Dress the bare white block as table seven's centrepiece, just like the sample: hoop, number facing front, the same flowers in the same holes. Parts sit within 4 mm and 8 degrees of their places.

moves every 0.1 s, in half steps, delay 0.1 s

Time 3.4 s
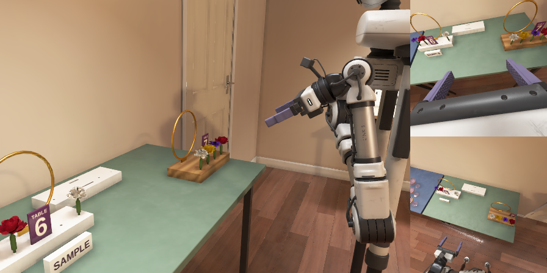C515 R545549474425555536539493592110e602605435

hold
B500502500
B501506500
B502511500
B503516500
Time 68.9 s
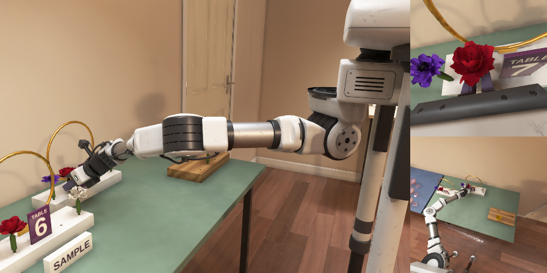C515 R386618505425560528535499594011e487550427

R500502500500500500517
hold
hold
hold
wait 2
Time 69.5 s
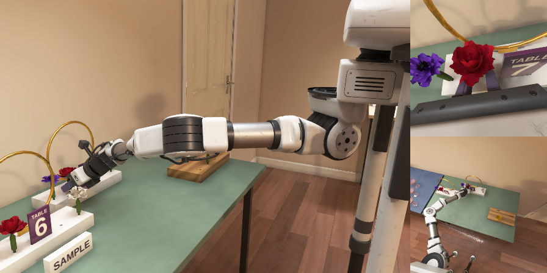C515 R386618505425560528535499594028e487550427

hold
hold
R507492497
R519484494
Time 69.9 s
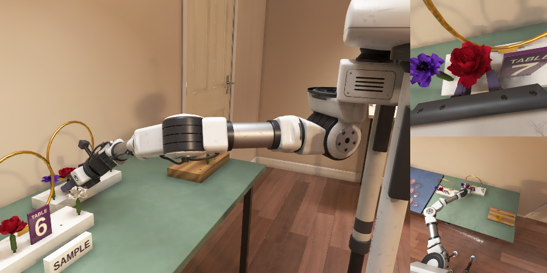C515 R387618505426561528535499594028e487550427

R531474487e511472469
R542462482e514464461
R550450481e521458452
R552442480e525450452
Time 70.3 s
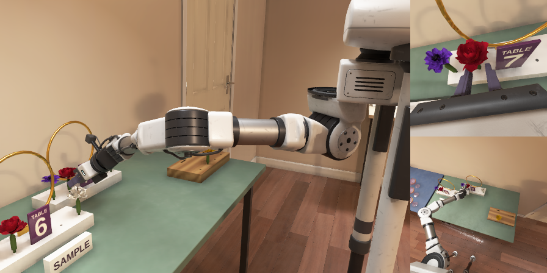C515 R394611502425560528535500594028e490545421

R547442482e525448461
R538444486e522452471
R525458492e516464482
R515476494e510478489
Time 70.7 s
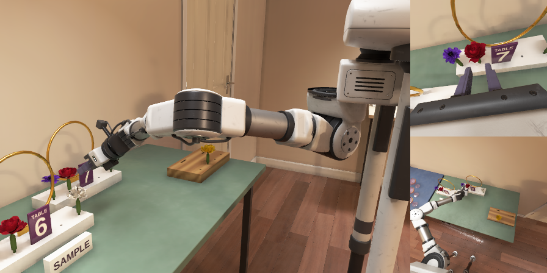C515 R404598498425560528535500594028e495533411

R507490497
R502496499
hold
hold
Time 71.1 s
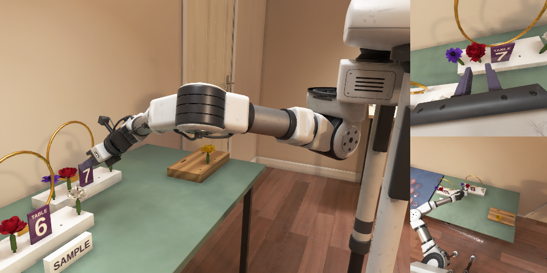C515 R405596498425560528535499594028e496532411

hold
hold
hold
hold
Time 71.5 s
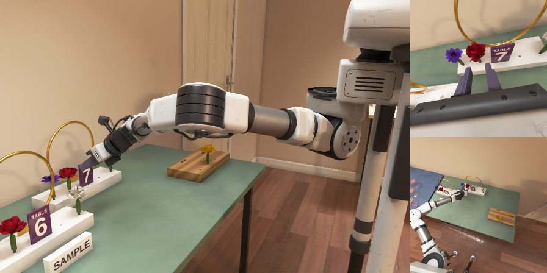C515 R405596498425560528535500594028e496532411

hold
hold
hold
hold
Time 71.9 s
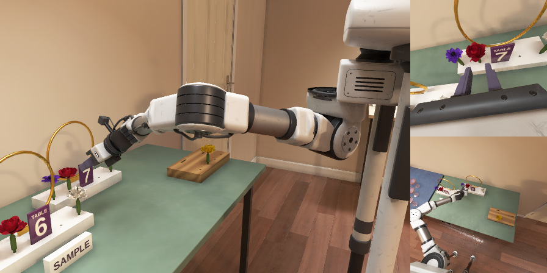C515 R405596498425560528535500594028e496532411

done
